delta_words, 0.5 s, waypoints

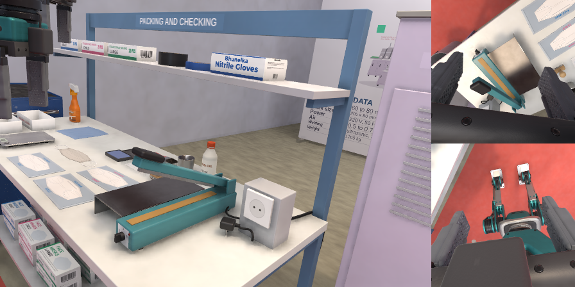R -290 104 481, 0 100 0, 3 0 -100, 94. L -371 0 759, 0 100 0, -3 0 100, 94. Camera 482, 3 27 96, 99 -10 0

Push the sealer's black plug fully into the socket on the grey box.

L right 29 down 11 near 3 tipnear 17 ccw 6 tipright 9 close 32
